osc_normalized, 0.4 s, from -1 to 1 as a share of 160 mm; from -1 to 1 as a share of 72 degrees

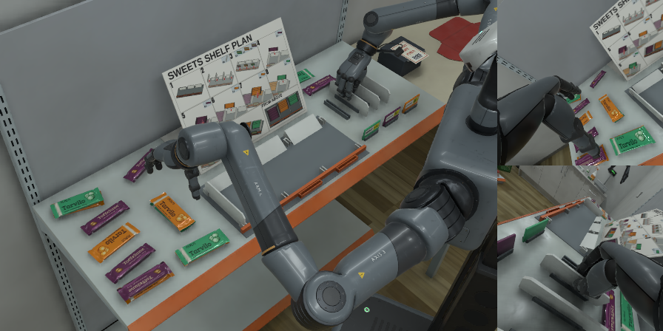R 420 -392 44, 2 5 -100, 35 94 6, 0, tips 17 39 123, 24 54 124, 6 53 124, -13 40 64. L 599 312 252, 0 0 -100, -92 38 0, 96, tips 17 13 122, 29 -106 123, 6 -107 125, -18 -107 121. Base. Camera 119 1020 1194, 28 -63 -73, -90 -44 3

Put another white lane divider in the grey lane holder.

[-0.072, 0.126, 0.240, -0.001, -0.007, 0.001, 1.00, 0.000, 0.000, 0.000, 0.000, -0.007, -0.004, 0.000, 0.000, 0.000, -0.001, 0.000, -0.022, 0.000, 0.000, 0.000, 0.000, 0.000, 0.000, -1.00, 0.000, 0.000, 0.000, 0.000, 0.000, 0.000, 0.000, 0.000, 0.000, 0.000, 0.000, 0.000, 0.000, 0.000, 0.000]
